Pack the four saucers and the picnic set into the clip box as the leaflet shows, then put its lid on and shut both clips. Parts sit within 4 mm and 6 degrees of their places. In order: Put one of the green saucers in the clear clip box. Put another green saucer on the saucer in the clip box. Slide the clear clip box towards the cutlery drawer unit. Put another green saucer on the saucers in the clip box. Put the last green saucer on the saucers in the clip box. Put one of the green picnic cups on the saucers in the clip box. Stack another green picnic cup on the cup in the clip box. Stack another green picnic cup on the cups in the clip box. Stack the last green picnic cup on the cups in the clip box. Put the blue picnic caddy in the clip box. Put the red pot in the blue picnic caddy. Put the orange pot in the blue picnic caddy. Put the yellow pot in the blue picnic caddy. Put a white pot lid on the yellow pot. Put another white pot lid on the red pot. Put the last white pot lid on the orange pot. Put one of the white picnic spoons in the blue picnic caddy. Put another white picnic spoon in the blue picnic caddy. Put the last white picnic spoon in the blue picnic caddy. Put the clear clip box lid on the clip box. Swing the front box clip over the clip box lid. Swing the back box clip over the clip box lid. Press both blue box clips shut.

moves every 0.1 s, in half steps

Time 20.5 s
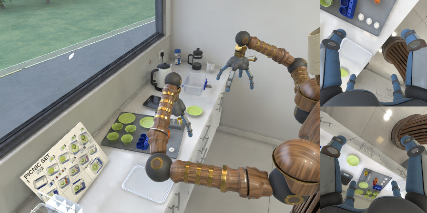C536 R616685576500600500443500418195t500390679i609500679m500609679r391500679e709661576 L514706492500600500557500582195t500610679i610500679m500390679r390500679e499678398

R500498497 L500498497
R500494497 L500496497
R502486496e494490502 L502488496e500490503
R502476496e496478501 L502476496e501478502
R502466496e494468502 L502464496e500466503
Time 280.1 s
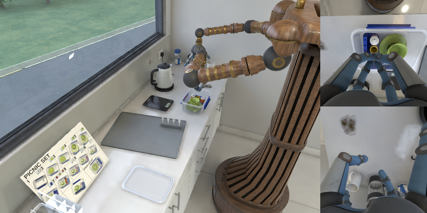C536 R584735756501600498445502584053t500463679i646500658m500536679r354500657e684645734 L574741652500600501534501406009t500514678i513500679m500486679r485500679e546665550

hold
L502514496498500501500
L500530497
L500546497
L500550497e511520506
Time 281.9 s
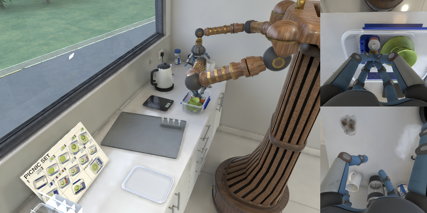C536 R584735756501600498445502584053t500463679i646500658m500536679r354500657e684645734 L574756652500600500534500406008t500514678i513500679m500486678r485500679e549670551

L502508499
L502506499
L502504496
hold
hold
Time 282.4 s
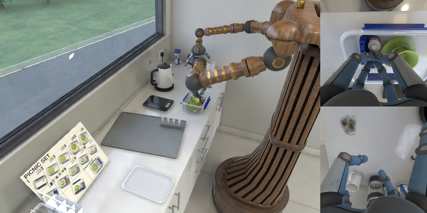C536 R584735756501600498445502584053t500463679i646500658m500536679r354500657e684645734 L574757652500600500534500406008t500514678i513500679m500486678r485500679e550671551

L502502499
hold
Lt500496498i493500496m500506497r508499496
Lt500499500i499500500m500500501r501500500
Lt500501500i501500500m500499500r499500500
Lt500502500i501500500m500499500r498500500
Lt500502499i502500499m500498499r498500499
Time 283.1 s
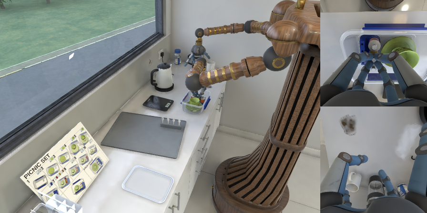C536 R584735756501600498445502584053t500463679i646500658m500536679r354500657e684645734 L574757652500600500534500406012t500516678i515500679m500484679r483500679e550671551

hold
Lt500501500i502500500
Lr499500500
L500488497t500499500
L500472497t500499500r498500501
L500450497t500500501i503500500m500499500
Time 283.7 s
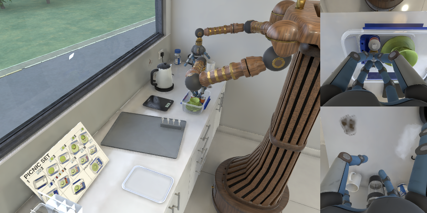C536 R584735756501600498445502584053t500463679i646500658m500536679r354500657e684645734 L574755652500600500534500406014t500517678i516500679m500483678r482500678e549671551

L503430497t500502500r499500500e487468506
L485430483500504500500t500502500i502500500e478462490
L457446458500510497500m500499501e473470460
L436468436500514497500t500501501e470480433
L427488426502516496500e475488423
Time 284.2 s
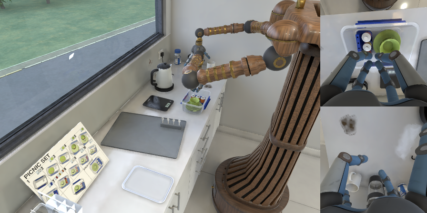C536 R584735757501600498445502584053t500463679i646500658m500536679r354500657e684645734 L566740644500600501528501404018t500519678i519500679m500481679r481500678e543663542

L424498426502518496500e479490422
L424500426500518497500e485490425
L424502426500516497500e488490428
L424502426500516497500e490490429
L424502426500518497500e493488432
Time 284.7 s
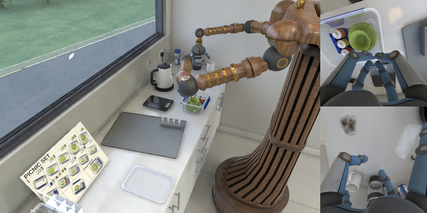C536 R584735756501600498445502584053t500463679i646500658m500536679r354500657e684645734 L545740625504600502511502401018t500519679i519500679m500481679r481500678e538660519

L425500424502518499500e496488435
L423500424502516499500e498488438
L423502424503516497500e501488441
L424502423503516497500e502488445
L424500423502516499500e503490452
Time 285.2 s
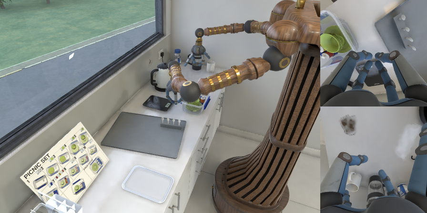C536 R584735756501600498445502584053t500463679i646500658m500536679r354500657e684645734 L524741604507600504495504400018t500519679i519500679m500481679r481500678e538657500

L427500426502518499500e503488458
L425500427503518497500e504488462
L429502429503516497500e503492470
L436500434502514499500e503492476
L452500449500510500500e502494485
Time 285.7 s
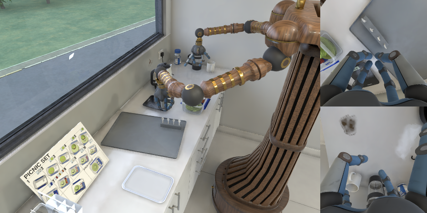C536 R584735756501600498445502584053t500463679i646500658m500536679r354500657e684645734 L505742586510599505479507402018t500519679i519500679m500481679r481500678e540654488

L468498467500506500500e500496494
L485498483500504500500
L493498492
hold
hold
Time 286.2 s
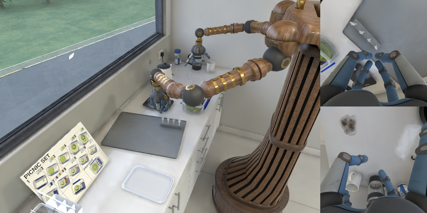C536 R584735756501600498445502584053t500463679i646500658m500536679r354500657e685645734 L500742581511599504476507403018t500519679i519500679m500481679r481500678e540653486

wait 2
Lt500504502i507500503m500495502r494500503
Lt500526508i538500510m500473507r470500509
Lt500552509i573500507m500444508r415500503
Lt500571501i604500485m500426501r391500483
Lt500561493i584500476m500434493r416500478
